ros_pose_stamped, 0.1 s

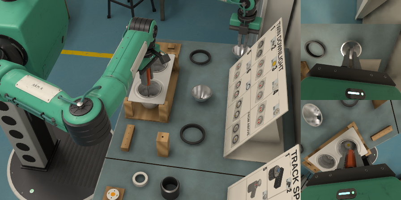R 491 -59 951, 0 0 -100, -39 -92 0, 25. L 806 251 881, 0 0 -100, 98 -17 0, 9. Base. Camera 738 -957 1868, -18 65 -74, 98 19 -6
right_pose: {position: {x: 0.4912, y: -0.0588, z: 0.9507}, orientation: {x: -0.980, y: 0.200, z: 0.000, w: 0.001}}
right_gripper: {position: 0.0247}
left_pose: {position: {x: 0.8061, y: 0.2512, z: 0.8809}, orientation: {x: -0.766, y: -0.643, z: 0.002, w: 0.001}}
left_gripper: {position: 0.0095}
base: {forward: 0.0000, left: 0.0000, turn_left: 0.000}

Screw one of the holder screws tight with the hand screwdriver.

right_pose: {position: {x: 0.4914, y: -0.0592, z: 0.9489}, orientation: {x: -0.980, y: 0.201, z: 0.001, w: 0.002}}
right_gripper: {position: 0.0000}
left_gripper: {position: 0.0098}
base: {forward: 0.0000, left: 0.0001, turn_left: 0.000}
